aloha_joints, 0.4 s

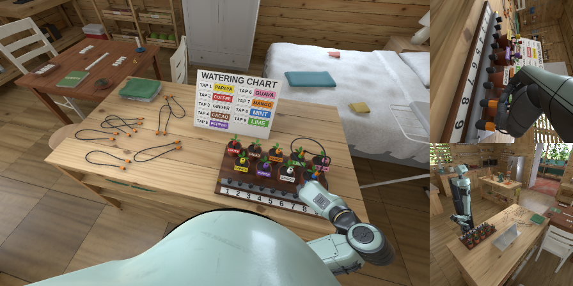R joints 62 6 126 57 -106 -104, 434 -278 909, 59 -33 -74, 52 85 4, 0, tips 21 44 128, 25 64 130, 8 54 76, -13 52 68. Torso joints 575. Base. Camera 101 20 1548, 59 15 -79, 25 -97 0
[1.083, 0.100, 2.198, 0.999, -1.846, -1.820, 0.00, 0.021, 0.044, 0.128, 0.025, 0.064, 0.130, 0.008, 0.054, 0.076, -0.013, 0.052, 0.068, 0.575, 0.000, 0.000, 0.000]

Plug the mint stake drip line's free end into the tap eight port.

[1.084, 0.100, 2.196, 1.001, -1.843, -1.824, 0.00, 0.023, 0.050, 0.125, 0.026, 0.056, 0.127, 0.008, 0.054, 0.076, -0.013, 0.052, 0.068, 0.575, 0.000, 0.000, 0.000]
